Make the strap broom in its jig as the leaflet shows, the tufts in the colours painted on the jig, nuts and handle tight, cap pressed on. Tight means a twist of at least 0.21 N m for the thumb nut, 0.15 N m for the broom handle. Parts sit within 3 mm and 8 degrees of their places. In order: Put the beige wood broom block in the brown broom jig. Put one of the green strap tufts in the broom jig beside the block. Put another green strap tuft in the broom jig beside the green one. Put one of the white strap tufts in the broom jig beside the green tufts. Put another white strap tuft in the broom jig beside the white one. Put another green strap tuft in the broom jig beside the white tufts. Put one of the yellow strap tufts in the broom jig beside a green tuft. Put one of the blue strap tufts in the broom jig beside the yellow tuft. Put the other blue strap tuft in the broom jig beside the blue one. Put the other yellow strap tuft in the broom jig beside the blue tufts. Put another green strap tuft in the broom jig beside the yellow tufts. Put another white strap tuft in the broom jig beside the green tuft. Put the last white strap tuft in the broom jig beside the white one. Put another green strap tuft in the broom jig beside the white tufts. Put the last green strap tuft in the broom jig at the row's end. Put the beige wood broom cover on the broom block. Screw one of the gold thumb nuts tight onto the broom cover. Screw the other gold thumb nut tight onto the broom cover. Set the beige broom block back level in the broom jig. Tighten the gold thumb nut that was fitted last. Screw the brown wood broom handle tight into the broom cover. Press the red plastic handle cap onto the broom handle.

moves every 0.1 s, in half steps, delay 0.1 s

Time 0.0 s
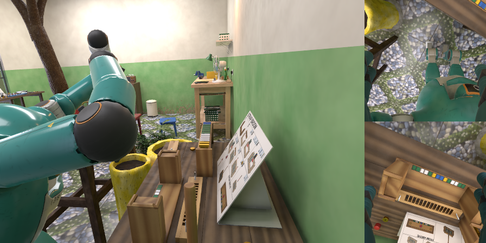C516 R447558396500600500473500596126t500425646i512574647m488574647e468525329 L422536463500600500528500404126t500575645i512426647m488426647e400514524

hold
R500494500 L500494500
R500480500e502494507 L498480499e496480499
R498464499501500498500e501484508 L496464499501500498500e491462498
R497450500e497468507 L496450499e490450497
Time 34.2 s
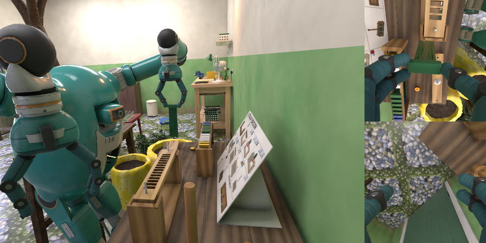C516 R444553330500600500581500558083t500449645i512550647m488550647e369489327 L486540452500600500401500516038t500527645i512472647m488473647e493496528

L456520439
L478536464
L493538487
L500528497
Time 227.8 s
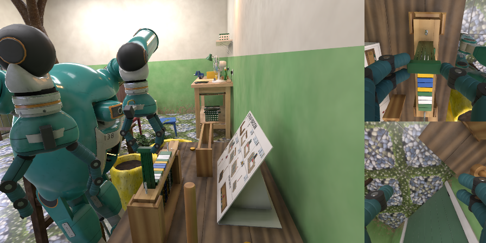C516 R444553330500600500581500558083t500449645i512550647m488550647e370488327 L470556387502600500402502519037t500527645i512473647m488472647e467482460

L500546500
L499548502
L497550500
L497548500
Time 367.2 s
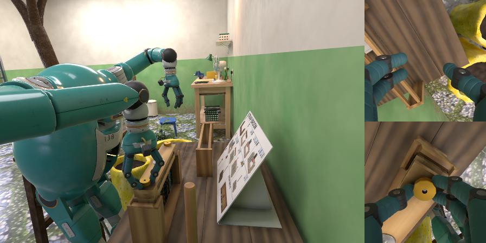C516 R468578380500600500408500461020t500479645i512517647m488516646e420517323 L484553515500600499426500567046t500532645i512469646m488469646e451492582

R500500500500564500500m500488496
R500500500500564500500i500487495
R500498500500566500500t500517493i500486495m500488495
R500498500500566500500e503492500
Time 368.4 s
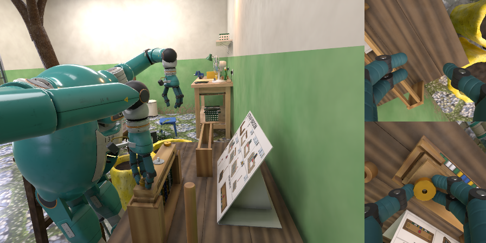C516 R469578380500600500454500589020t500479645i512516647m488515646e421517322 L484553515500600499426500567046t500532645i512469646m488469646e451493582

R500498500500566500500
R500498500500564500500
R498498499500564500500e499492502
R498498499500564500500
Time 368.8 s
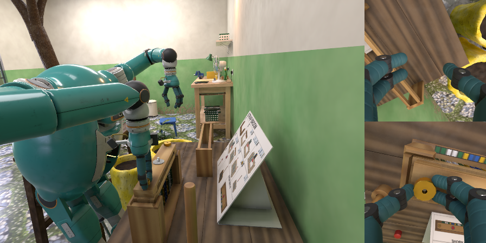C516 R469578380500600500501500600020t500479645i512516647m488515646e421517322 L484553515500600499426500567046t500532645i512469646m488469646e451493582

R500498500500566500500
R500498500500566500500
R499498502500564500500
R499498502500564500500
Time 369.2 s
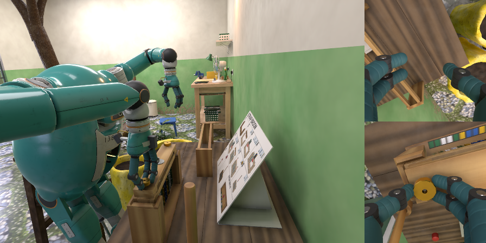C516 R469578380500600500547500588020t500479645i512516647m488515646e421516322 L484553515500600499426500567046t500532645i512469646m488469646e451493582

R499498502500564500500
R499498502500564500500
R499498502500564500500
R499498502500564500500e500492500
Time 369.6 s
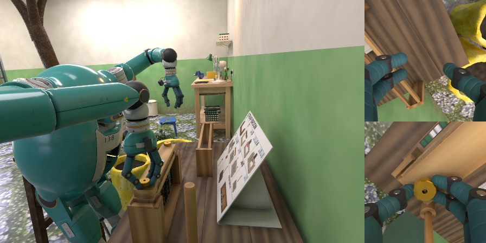C516 R469578379500600500582500557020t500479645i512516647m488515646e420517322 L484553515500600499426500567046t500532645i512469646m488469646e451493582

R499498502500566500500
R499498502500566500500
R499498502500564500500
R499498502500564500500
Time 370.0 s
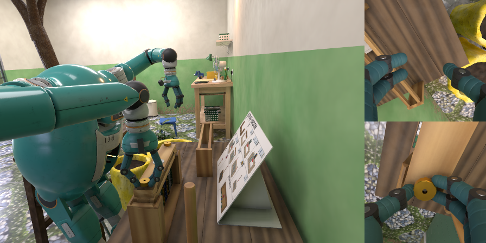C516 R469578379500600500599500512020t500479645i512516647m488516646e420516322 L484553515500600499426500567046t500532645i512469646m488469646e451493582

R500498503500566500500
R500498500500564500500
R500498500500564500500t500518493i500486495m500486495
R500498500500566500500
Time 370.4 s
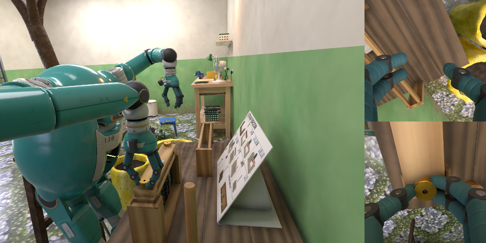C516 R468578379500600500594500466016t500481645i512515646m488515646e420516322 L484553515500600499426500567046t500532645i512469646m488469646e451493582

R500498500500566500500
R500498500500564500500
R500498500500564500500e500492500
R500498500500564500500
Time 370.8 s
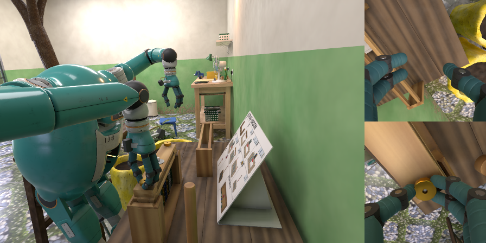C516 R468578379500600500567500426016t500481645i512514646m488514646e420515322 L484553515500600499426500567046t500532645i512469646m488469646e451493582

R500498500500566500500
R500498500500566500500
R500498500500564500500
R500498500500564500500
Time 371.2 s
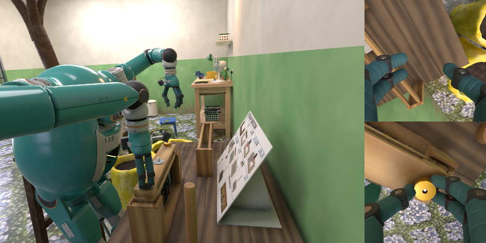C516 R468578379500600500525500403016t500481645i512514646m488514646e420515322 L484553515500600499426500567046t500532645i512469646m488469646e451493582

R500498500500566500500
R500498500500564500500
R500498500500552500500
R500498500500536500500
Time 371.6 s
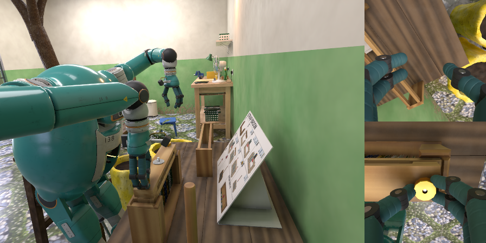C516 R468578380500600500484500401016t500481645i512514646m488514646e420515322 L484553515500600499426500567046t500532645i512469646m488469646e451493582

R500498500500520500500
hold
hold
hold
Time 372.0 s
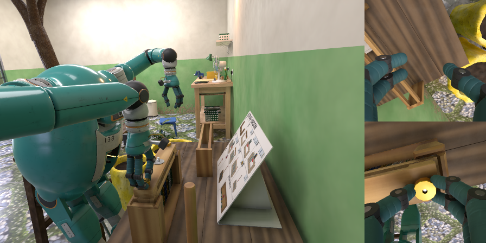C516 R468578380500600500467500406016t500481645i512514646m488514646e420516322 L484553515500600499426500567046t500532645i512469646m488469646e451493582

hold
hold
R500496500
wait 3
Rt500509497i500493498m500493498
Rt500501500i500499500m500499500
Rt500499500i500501500m500501500
Rt500497500i500503500m500503500
Rt500497499i500504499m500504499
Rt500492499i500511499m500510499
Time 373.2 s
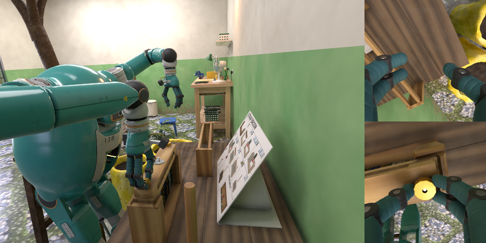C516 R468577380500600500467500406022t500478646i512517647m488517647e420515322 L484553515500600499426501567046t500532645i512469646m488469646e451493582

Rt500492500i500511500m500511500
Rt500495500
Ri500504500
hold
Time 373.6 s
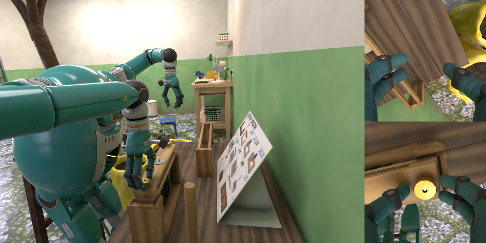C516 R468577380500600500467500406039t500471645i512527647m488527646e420515322 L484553515500600499426500567046t500532645i512469646m488469646e451493582

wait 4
R500502500
hold
hold
hold
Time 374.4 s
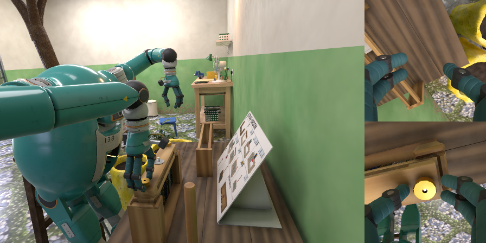C516 R468577380500600500467500406040t500471645i512528646m488528647e420515322 L484553515500600499426500567046t500532645i512469646m488469646e451493582

R500500500500480500500
R500500500500456500500e500494500
R500500500500432500500
R500500500500414500500
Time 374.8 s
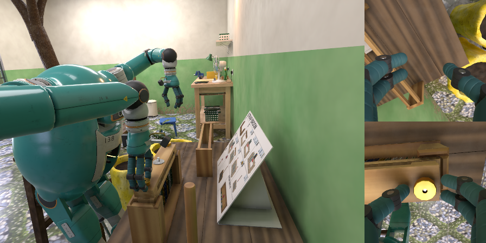C516 R468577380500600500488500401040t500471645i512528646m488528647e420515322 L484553515500600499426500567046t500532645i512469646m488469646e451493582

R500500500500404500500
R500500500500402500500
R500500500500404500500
R500502500500404500500
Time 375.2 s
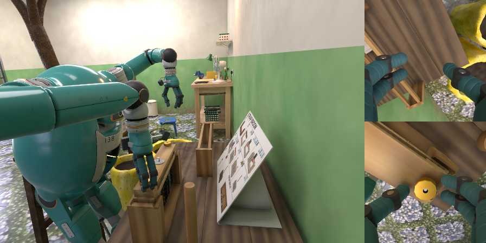C516 R468577380500600500562500422040t500471645i512528646m488528647e421516322 L484553515500600499426500567046t500532645i512469646m488469646e451493582

R500502500500404500500e499496502
R500500500500402500500
R503500503503402500500m500499500
R502502501502402501500
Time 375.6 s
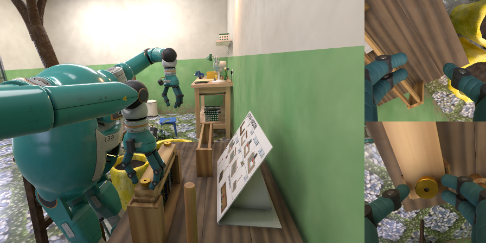C516 R468578379500600500596500473040t500471645i512528646m488529647e420515322 L484553515500600499426501567046t500532645i512469646m488469646e451492582

R502500501500402500500
R500500500500402500500
R500500500500402500500
R500500500500402500500
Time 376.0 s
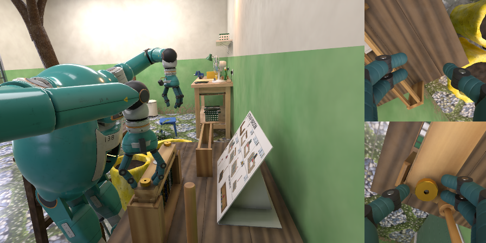C516 R469578380500600500586500551040t500471645i512528646m488528647e420516322 L484553515500600499426500567046t500532645i512469646m488469646e451493582

R500500500500402500500e500494500
R500500500500404500500
R500498500500404500500
R500498500500402500500
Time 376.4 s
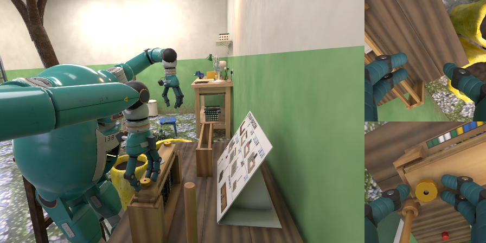C516 R469577380500600500531500595040t500471645i512528646m488528647e420516322 L484553515500600499426500567046t500532645i512469646m488469646e451493582

R500500500500402500500
R502500501500402500500
R502500501500402500500
R500500500500404500500
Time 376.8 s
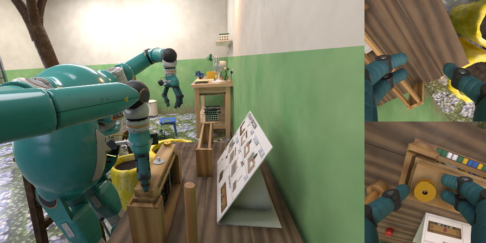C516 R469577380500600500460500592040t500471645i512528646m488528647e421517323 L484553515500600499426500567046t500532645i512469646m488469646e451493582

R500500500500404500500e498496499
R500500500500402500500
R500500500501402498500
R500502500500402500500
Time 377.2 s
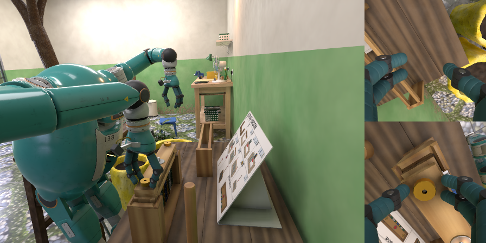C516 R469578380500600500410500543040t500471645i512528646m488528647e421517322 L484553515500600499426500567046t500532645i512469646m488469646e451493582

R498500499500404500500
R499500502500404500500
R499500502500404500500
R499500502500406500500e500496500
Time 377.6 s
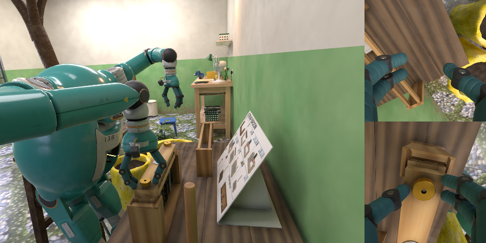C516 R469578380500600500402500482040t500471645i512528646m488528647e421517322 L484553515500600499426500567046t500532645i512469646m488469646e451493582

R500500500500422500500
R500498500500442500500
R500500500500470500500
hold
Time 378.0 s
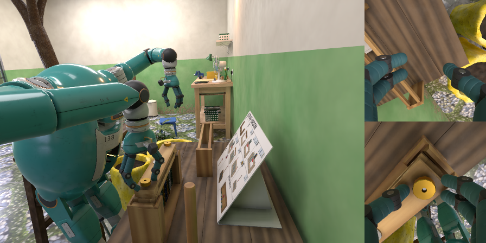C516 R468577380500600500423500436040t500471645i512528646m488528647e421517323 L484553515500600499426500567046t500532645i512469646m488469646e451493582

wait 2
Rt500504500i500496500m500495500
hold
Ri500496500m500495500
Rt500504500i500496500m500495500
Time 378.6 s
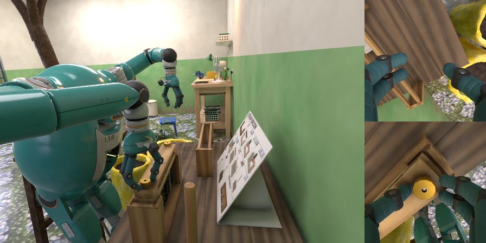C516 R468578380500600500424500435032t500474645i512525646m488524647e421517323 L484553515500600499426500567046t500532645i512469646m488469646e451493582

Rt500504500i500496500m500495500
Ri500496500m500495500
Rt500499500i500496500m500495500
Ri500496500m500495500
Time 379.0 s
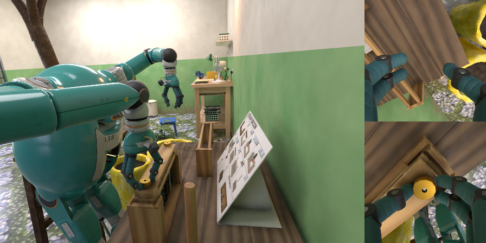C516 R468578380500600500424500435025t500477645i512520646m488518647e421517323 L484553515500600499426500567046t500532645i512469646m488469646e451493582

Ri500496500m500495500
Ri500496500m500495500
Ri500496500m500500499
Rt500504499i500498499m500497498
Rt500511497i500493497m500491496
Rt500514496i500491496m500489496
Rt500512496
R500498500500506500500t500512496i500490497m500489497
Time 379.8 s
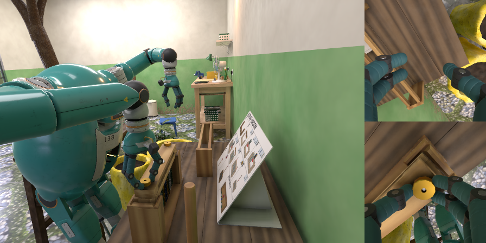C516 R468578380500600500424500435021t500478645i512517646m488514646e421517323 L484553515500600499426500567046t500532645i512469646m488469646e451493582

R500500500500518500500
R502500501500536500500m500489496
R502500501500552500500t500513496
R502500501500562500500
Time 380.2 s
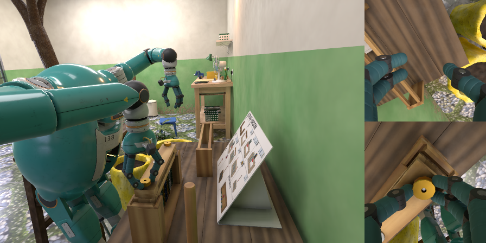C516 R468578380500600500413500451020t500478645i512517646m488514646e421517323 L484553515500600499426501567046t500532645i512469646m488469646e451493582

R502500501500564500500t500514495i500489496m500488495
R500500500500564500500i500488496
R500500500500566500500t500515495m500487495
R500500500500566500500e500492500
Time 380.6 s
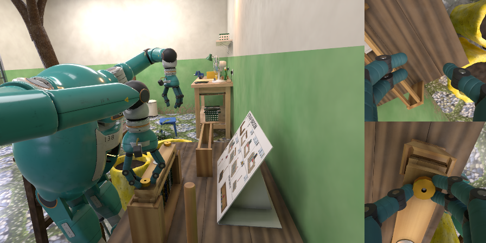C516 R468578380500600500400500496020t500478645i512516646m488514646e421518323 L484553515500600499426500567046t500532645i512469646m488469646e451493582

R501500498500564500500t500516494
R500500497500564500500m500487495
R500500497500564500500i500488495
R500500497500566500500t500518493i500487495m500486494
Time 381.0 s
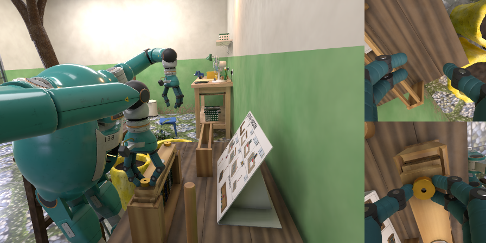C516 R469578380500600500409500542020t500478645i512516646m488514646e421517323 L484553515500600499426500567046t500532645i512469646m488469646e451493582

R498500499500566500500
R498500499499564502500
R498500499499564502500
R498500499500564500500
